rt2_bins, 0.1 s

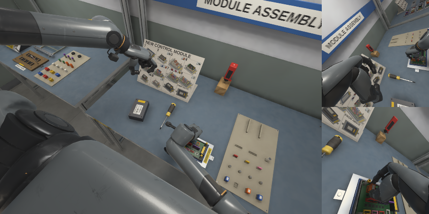R 450 46 921, -5 -1 -100, 93 -35 -5, 5, tips 17 31 124, 25 60 125, 6 45 63, -14 43 56. L 488 329 1224, 0 0 -100, -76 65 0, 16, tips 18 -24 108, 26 -69 109, 6 -44 75, -13 -40 67. Base. Head 29 56. Camera 113 35 1650, 49 27 -83, 48 -88 0

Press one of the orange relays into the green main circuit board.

0 128 128 126 128 128 132 255 128 128 128 128 128 128 128 128 128 128 128 128 128 128 128 128 128 128 211 128 128 128 128 128 128 128 128 128 128 128 128 128 128 128 128 128
